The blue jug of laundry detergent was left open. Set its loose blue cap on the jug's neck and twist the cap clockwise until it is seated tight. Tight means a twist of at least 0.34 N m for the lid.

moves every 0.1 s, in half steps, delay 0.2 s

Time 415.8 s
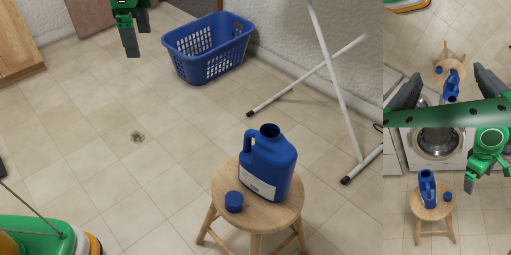C546 R462589411500600500513500599094e416476390

hold
R504508496500498500500
R511520491500494500500
R526546482500486500500
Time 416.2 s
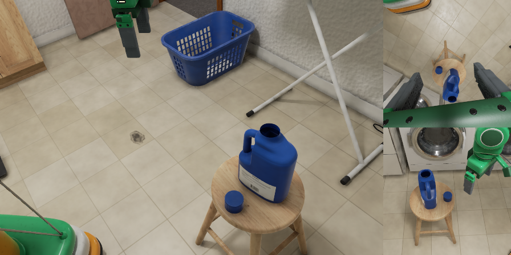C546 R462589411500600500512500599094e417477389

R542572473500476500500
R553590468500472500500
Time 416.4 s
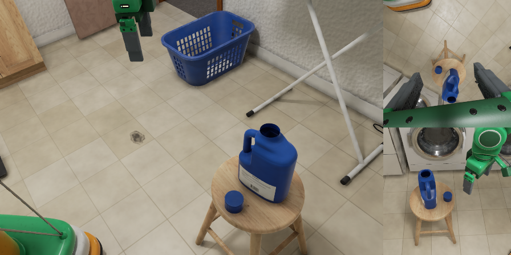C546 R465594409500600499508501600094e420479389

R559596465500470500500
R561600461500470498500
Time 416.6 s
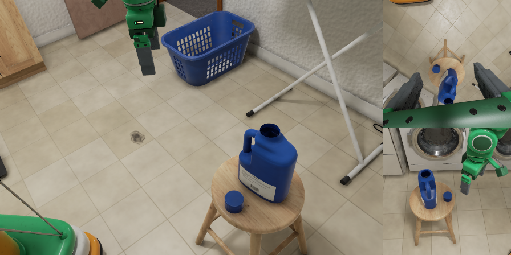C546 R470603406499600499497501600094e428487387

R563598461500470496500
R563596461500470498500
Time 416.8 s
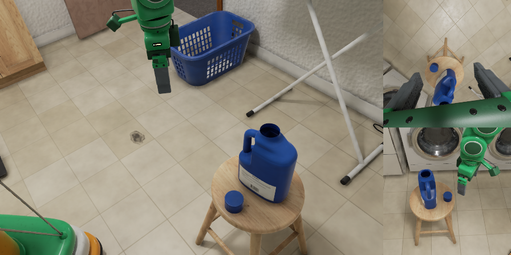C546 R477614402499600499486500599094e437496384

R562592457500470498500
R558594457500470498500
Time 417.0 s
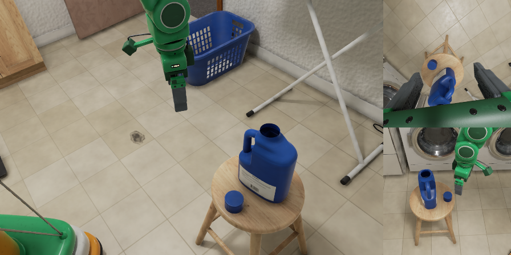C546 R484624398499600500475500597094e444505382

R558594459500470496500
R555600460500470496500
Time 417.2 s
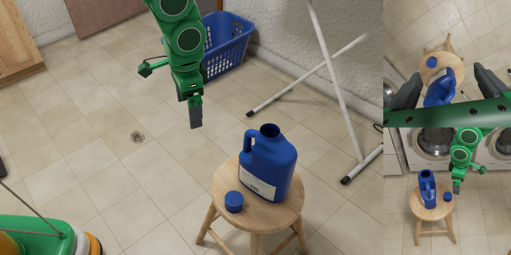C546 R490634393499600500465500594094e451514379

R553600462500470496500
R553602464500470496500
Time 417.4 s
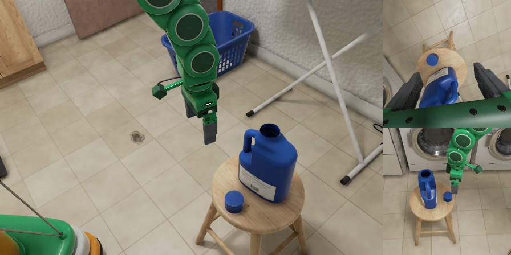C546 R496645389499600500455500589094e457524377

R549604466500470496500
R547606468498472496500
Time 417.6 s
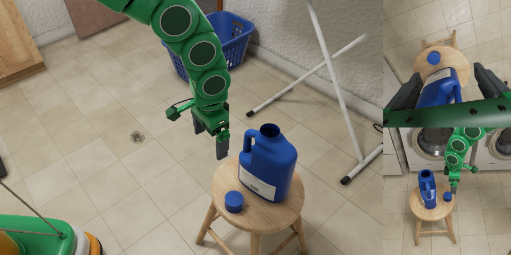C546 R501656385499600500445499583094e462535375

R541606467498476498485
R536594473500482496500
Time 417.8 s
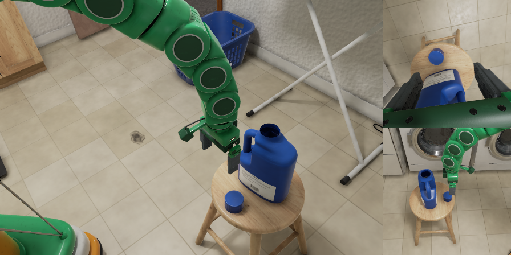C546 R506668381499600500436499577094e466547375

R528582482500488496500
R521558492500492496500
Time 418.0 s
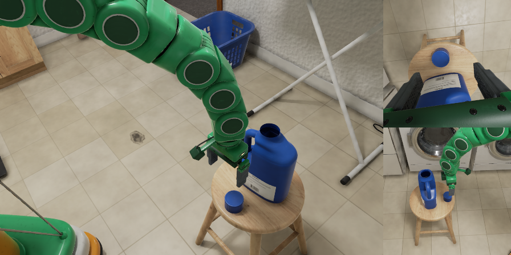C546 R510678378499600500431499572079e469558374

R512538495
R504520498
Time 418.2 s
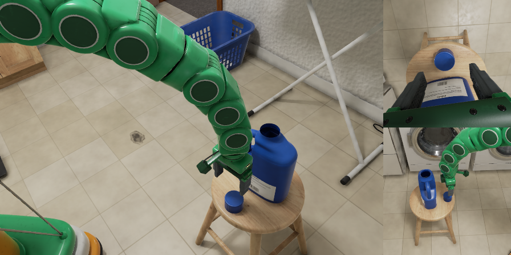C546 R512685377499600500429500570079e470565374

hold
hold
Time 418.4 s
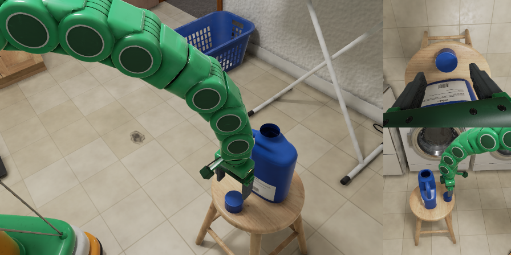C546 R513688377500600500429500570079e470568374

R502502500
R504518498
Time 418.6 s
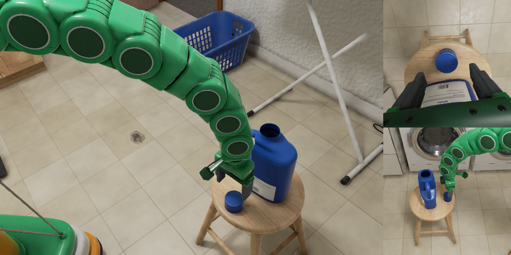C546 R513688377500600500429500570079e470568374

R506538499
R506562499
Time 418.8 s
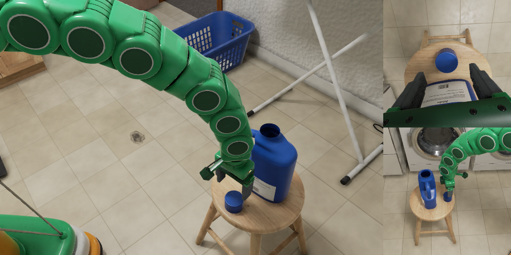C546 R513689377500600500429500570079e471569375

R506576500
R500574500
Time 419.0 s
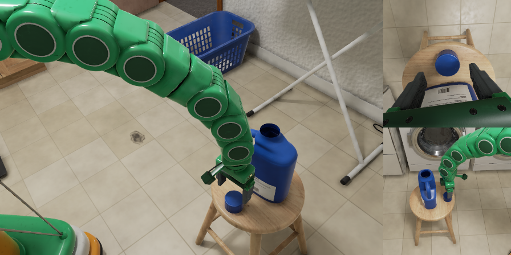C546 R514696377500600500428500570079e471576375

R500558502
R504536502
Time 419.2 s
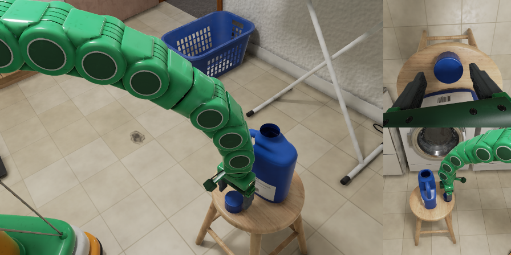C546 R514704377500600500428500570079e472584376

R502522500
R500510500
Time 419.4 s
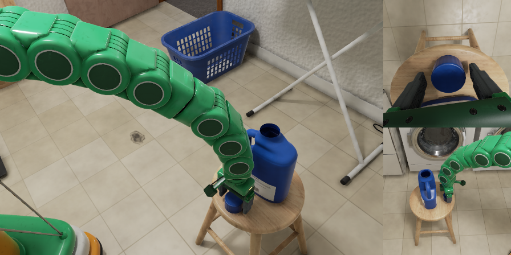C546 R514709377500600500429500570079e472589376

hold
R500498500500500500460
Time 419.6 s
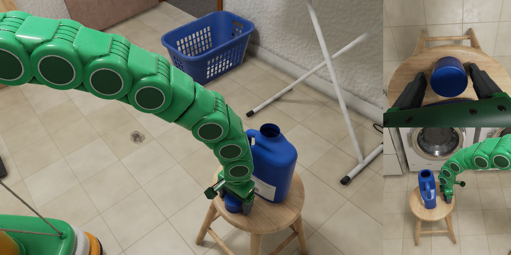C546 R514710377500600500429500570079e472590376

R500498500500500500460
R500500500500500500460
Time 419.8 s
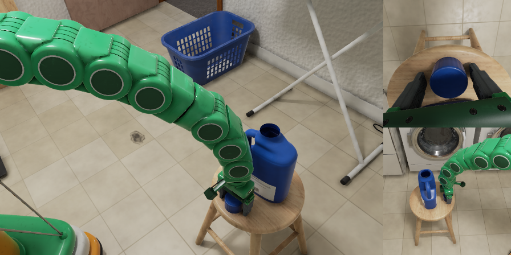C546 R514710377500600500429500570079e472590376

R500500500500500500460
R500500500500500500490
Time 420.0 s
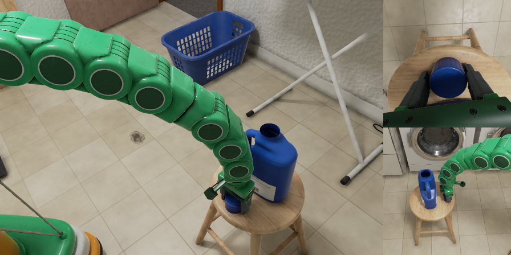C546 R514710377500600500429500570058e472590376

R500500500500500500490
R500500500500500500490
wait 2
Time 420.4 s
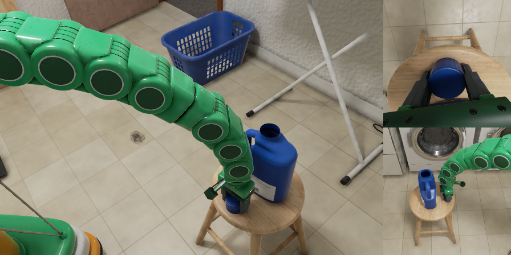C546 R515710377500600500429500570057e472590376

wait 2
R500484498
R500462498e498464506
R504426498500492500500
R506398497498484500500
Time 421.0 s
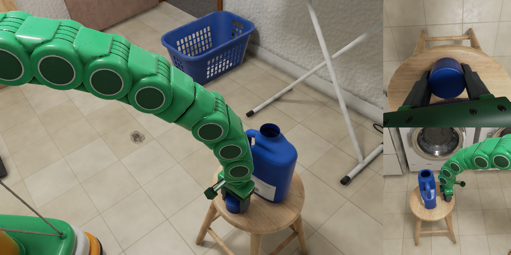C546 R514707377500600500429500570057e471586376

R504382498498470502500e497392494
R494382500500458504500e493392489
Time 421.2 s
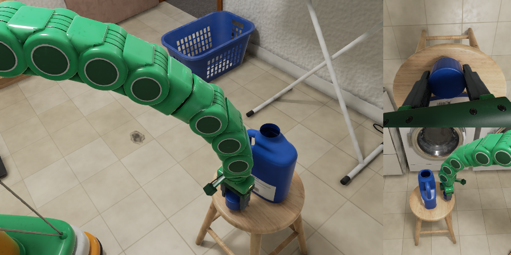C546 R515699376501600500426501567057e471576375

R498376502500450502500
R502374502500446502500
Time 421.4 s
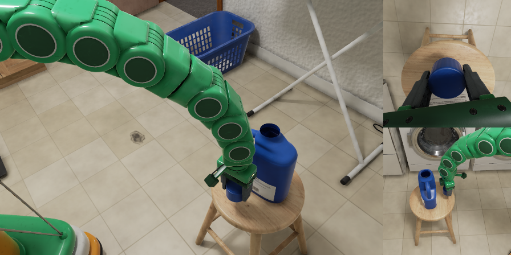C546 R515686377501600500418501557057e470564374

R506370502500446504500
R512368505500446502500
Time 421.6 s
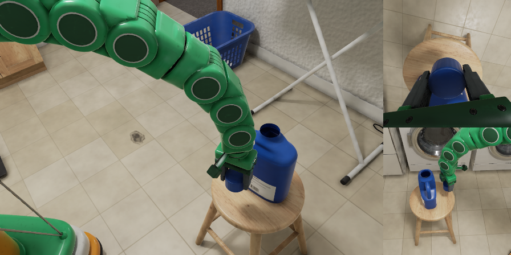C546 R514673377502600500409502541057e469551372

R521374510500446502500
R533380519500446502500
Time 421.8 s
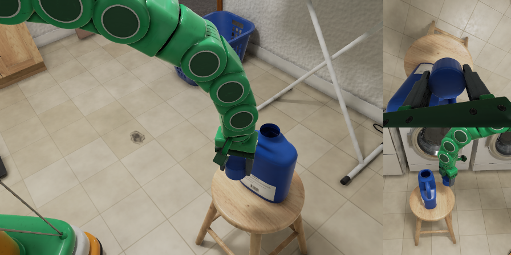C546 R515659377501600500402501522057e467540371

R548408532500450502500
R562442547500454502500
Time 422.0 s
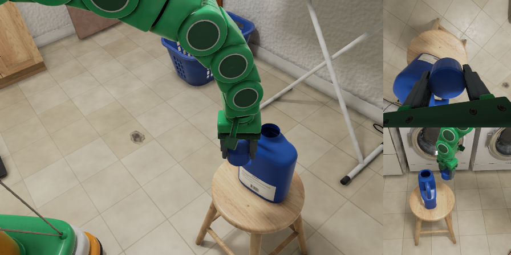C546 R517646379501600500400501502057e466532372

R568468556500456500500
R564492551500454498500
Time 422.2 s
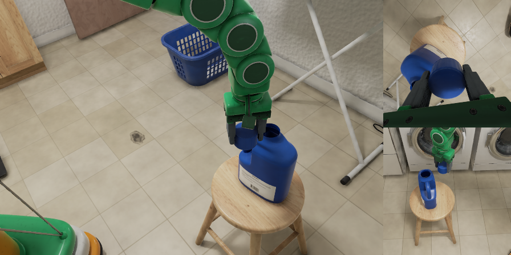C546 R523637382500600500401500484057e469532376

R556514549500454498500
R543518538500464498500
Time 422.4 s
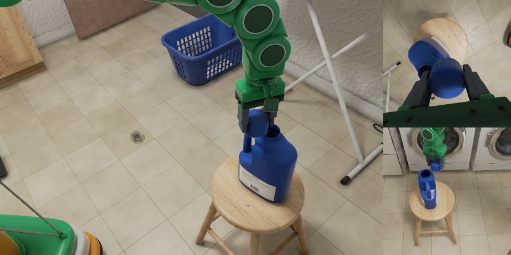C546 R530634388500600500405500468057e472538380

R526516526502476498500e516546503
R515506513502488498500
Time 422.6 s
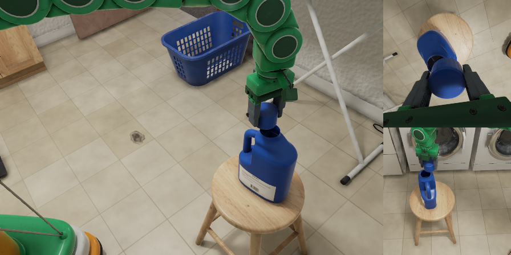C546 R536636393499600499412499453057e474545383

hold
hold
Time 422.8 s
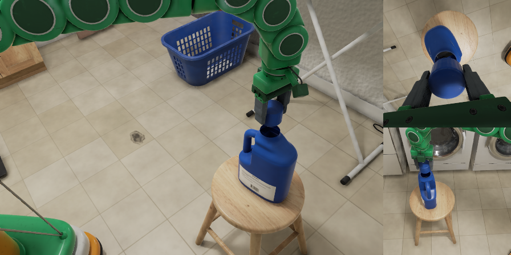C546 R538637395500600500415500447057e475548382

hold
hold
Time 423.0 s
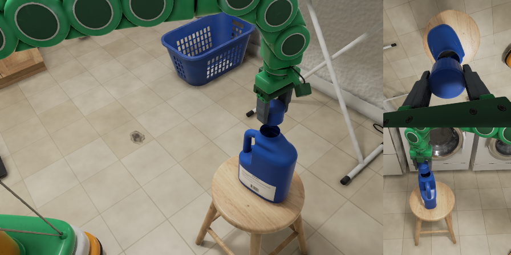C546 R539637396500600500416500446057e475548382

R498504496
R497506492
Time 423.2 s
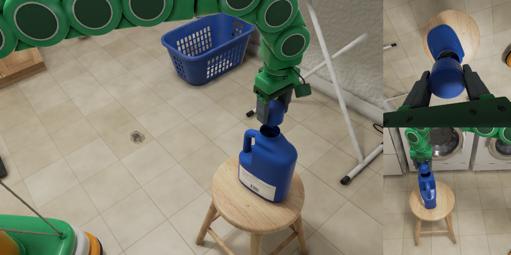C546 R539637396500600500416500446057e475548382

R497506492
R498506496
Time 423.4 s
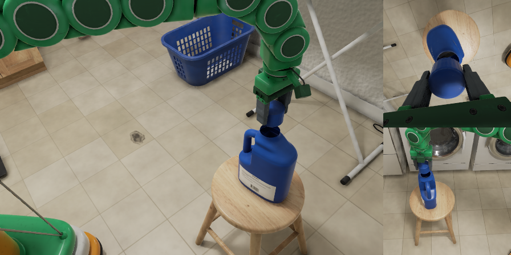C546 R538638395500600500416500446057e475548382

R500510498
R502510500
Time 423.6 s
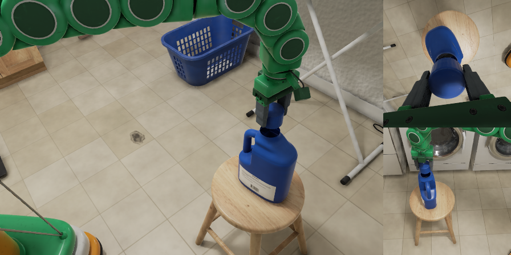C546 R538638394500600500416500446057e475548381

R502510500
R500498500
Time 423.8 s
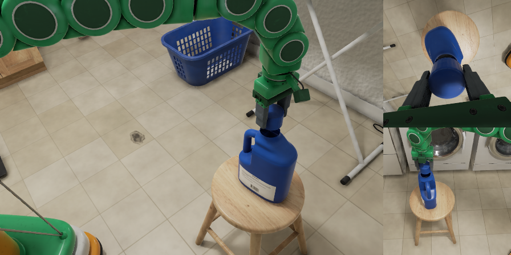C546 R538639394500600500416500446057e476548381

hold
hold
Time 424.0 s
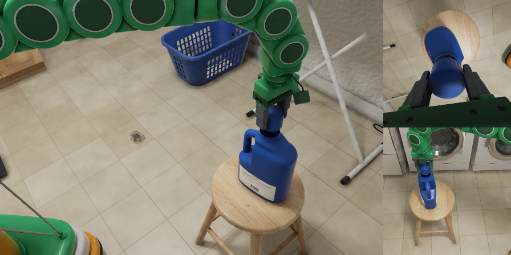C546 R538640394500600500416500446057e476549381

hold
hold
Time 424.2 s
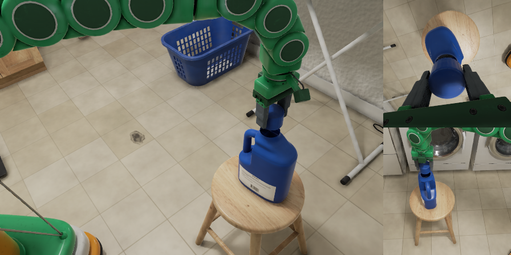C546 R538639394500600500416500446057e476548381

hold
R500500502
R500502502
R500504502
R500504500
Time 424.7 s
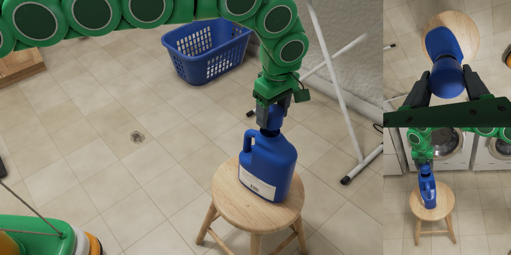C546 R538639394500600500416500446057e476549381

R500504502
R500504502
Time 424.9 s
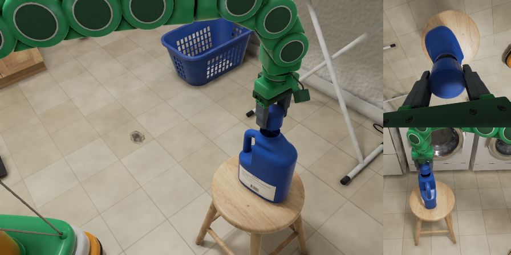C546 R538640394500600500416500446057e476549381

R500506502
hold
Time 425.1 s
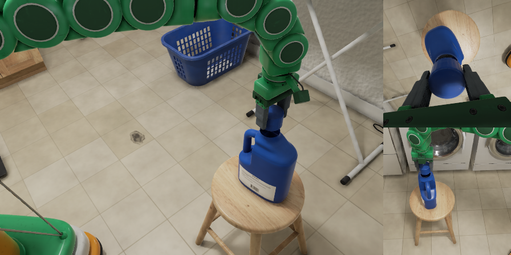C546 R538640394500600500416500446057e476549382

R500506500
R500512500
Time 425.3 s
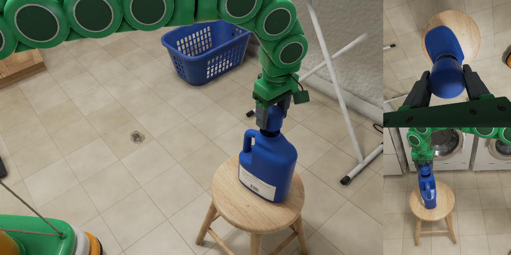C546 R538641395500600500416500446057e476550382

R500516500
R500514502
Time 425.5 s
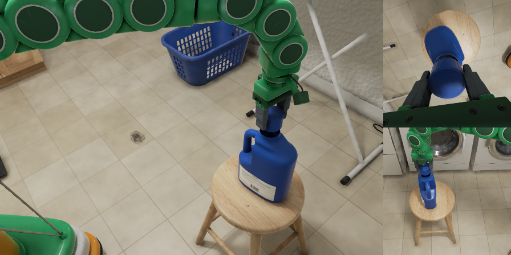C546 R538642395500600500416500446057e476551382

R500514502
R500514500
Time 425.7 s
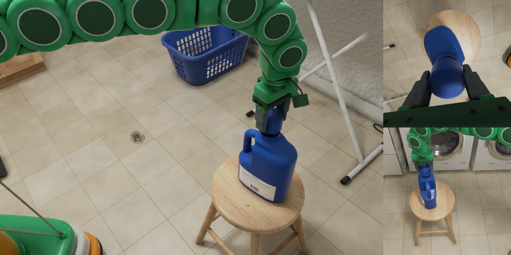C546 R538644395500600500416500446057e476552382

R500514500
R500514500
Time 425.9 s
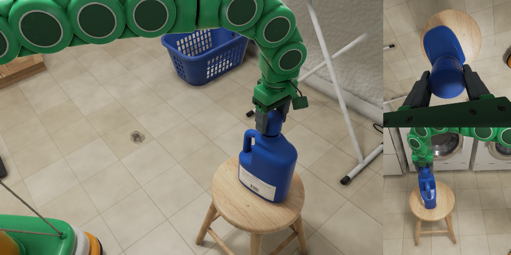C546 R538645395500600500416500446057e476554382

R500516500
R500516502
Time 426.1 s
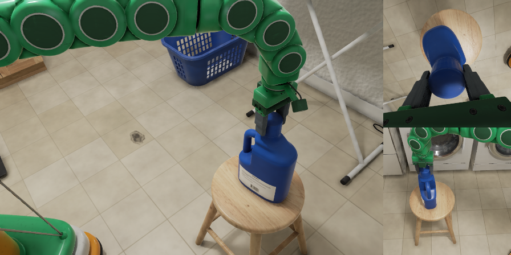C546 R538647394500600500416500446057e476555382

R500500500
hold
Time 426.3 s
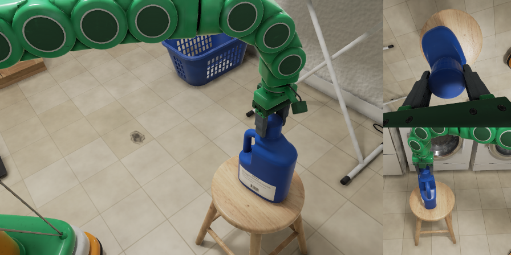C546 R538647394500600500416500446057e476555382

hold
hold
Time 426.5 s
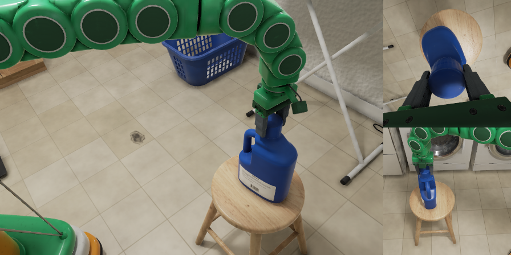C546 R538647394500600500416500446057e476555381

hold
R500500500500502500500
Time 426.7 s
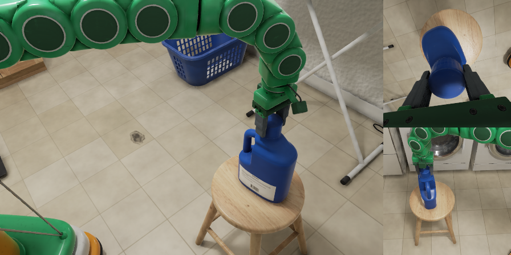C546 R538647394500600500416500446057e476555381

R500504500500522500500
R500510500500548500500
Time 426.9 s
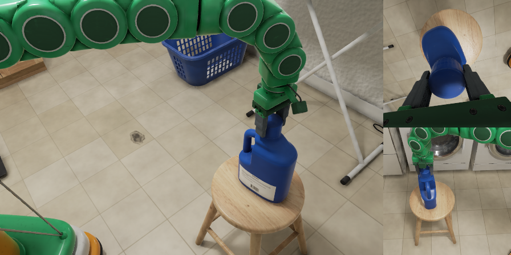C546 R538647394500600500416500446057e476555382

R500516500500564500500
R500520500500570500500
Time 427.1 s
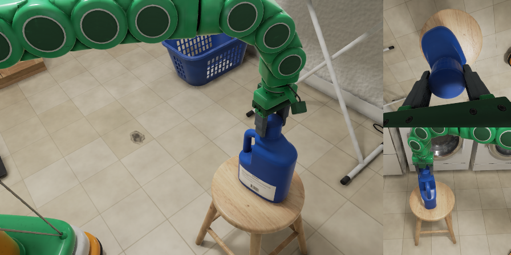C546 R538647394500600500410500456057e476556382

R500522500500574500500
R500524500500574500500
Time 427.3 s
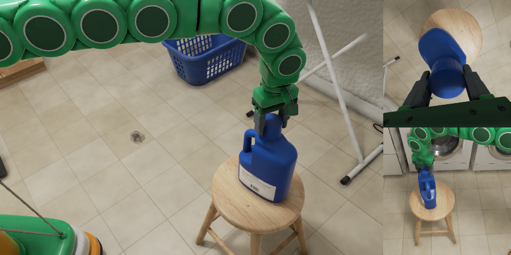C546 R538647394500600500402500479057e476556383

R498524500500572498500
R498526500500572498500
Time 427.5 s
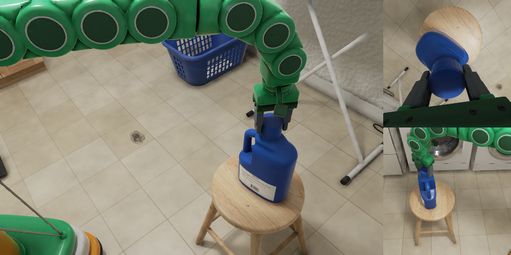C546 R538648395499600500400500506057e476558385

R498526498500574498500
R500526500500574500500
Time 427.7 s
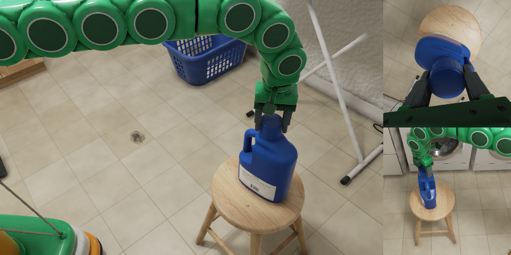C546 R538648394500600500405500532057e475558386

R500526500500574500500
R500526500498572498500
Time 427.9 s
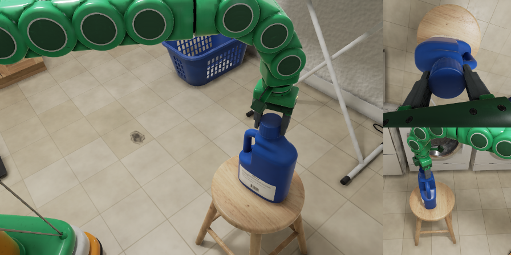C546 R538648394500600500417500556057e475560387

R498524498498572498500
R500524498498574500500
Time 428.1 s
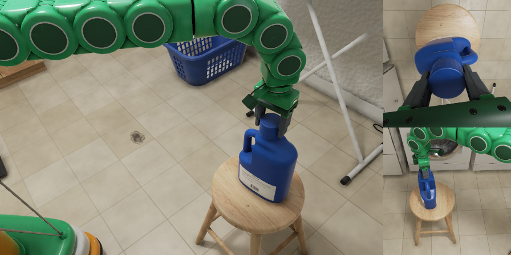C546 R538648395499600500435500576057e474562388

R500524498498574500500
R498524498498572500500
